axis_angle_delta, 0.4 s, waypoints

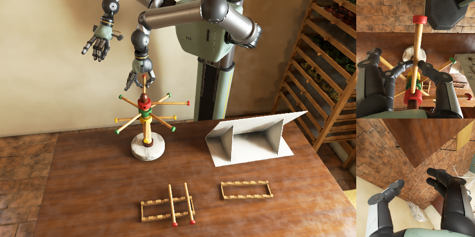R 537 -296 403, 50 0 -87, 82 31 47, 48, tips 0 -34 145, 23 32 146, 0 31 147, -23 102 129. L 483 -70 306, 0 0 -100, -66 75 0, 6, tips 0 13 144, 23 -78 145, 0 -11 146, -23 -84 143. Base. Camera 1220 646 1036, -60 -42 -68, -59 81 2

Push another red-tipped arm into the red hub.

right position: 0.0 0.0 0.0; rotation: -1.00 -0.03 -0.01 0.1; gripper: 4.8; thumb: 0.0 0.0 0.0; index: 0.0 0.0 0.1; middle: 0.0 0.0 0.0; ring: 0.0 -0.1 0.1
left position: 0.2 0.2 0.1; rotation: -0.01 -0.15 0.99 0.5; gripper: 0.0; thumb: 0.0 -1.0 -0.5; index: 0.0 0.0 0.0; middle: 0.0 1.6 -0.7; ring: 0.0 -0.4 -0.3
base: 0.1 0.0 0.0
